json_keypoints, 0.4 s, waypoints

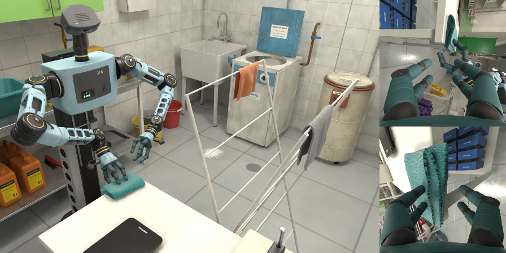R 435 -150 861, 70 -7 -71, -70 7 -71, 61, tips 19 -39 131, 19 38 131, -19 38 131, -19 -40 131. L 382 11 893, 29 -91 -31, 10 -29 95, 40, tips 19 28 132, 19 -28 131, -19 -28 131, -19 28 131. Camera 1311 -775 1701, -54 69 -48, 78 63 2
{"right": {"points": [350.9, -141.3, 946.3, 463.7, -152.6, 889.9, 407.0, -146.6, 833.0], "thumb": [18.7, -39.0, 130.8], "index": [18.6, 37.7, 131.2], "middle": [-18.6, 38.3, 130.9], "ring": [-18.6, -39.6, 131.3]}, "left": {"points": [346.8, 119.6, 929.6, 384.5, 2.1, 921.3, 378.6, 19.6, 864.2], "thumb": [18.5, 28.4, 131.5], "index": [18.6, -27.8, 131.2], "middle": [-18.6, -27.6, 131.1], "ring": [-18.6, 27.9, 131.1]}}

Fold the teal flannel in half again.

{"right": {"points": [341.5, -152.5, 945.4, 454.4, -152.3, 888.6, 398.1, -152.3, 832.4], "thumb": [18.7, -37.0, 130.8], "index": [18.6, 38.0, 131.2], "middle": [-18.6, 37.7, 131.5], "ring": [-18.6, -36.6, 130.3]}, "left": {"points": [346.5, 119.1, 929.6, 384.3, 1.5, 921.6, 378.3, 19.2, 863.9], "index": [18.6, -28.6, 131.1], "middle": [-18.6, -27.6, 131.0], "ring": [-18.6, 28.0, 131.0]}}
